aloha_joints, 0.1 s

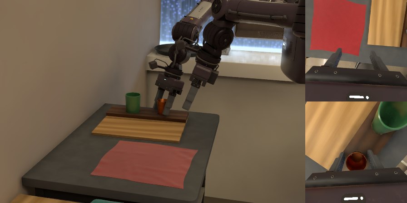R joints 101 25 -116 95 -52 -4 129, 550 -43 41, 28 18 -94, 52 -85 -1, 60. L joints 119 63 -110 125 -75 -2 143, 466 234 162, 34 -5 -94, -15 -99 0, 74. Torso joints 730. Base. Camera 523 1444 543, 4 -95 -30, -100 -5 2
[2.078, 1.105, -1.921, 2.190, -1.314, -0.040, 2.490, 0.68, 1.761, 0.430, -2.022, 1.662, -0.911, -0.075, 2.248, 0.54, 0.730, 0.000, 0.000, 0.000]

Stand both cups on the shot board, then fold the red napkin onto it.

[2.078, 1.106, -1.922, 2.192, -1.313, -0.041, 2.491, 0.68, 1.822, 0.455, -2.014, 1.712, -0.942, -0.044, 2.278, 0.54, 0.730, 0.000, 0.000, 0.000]
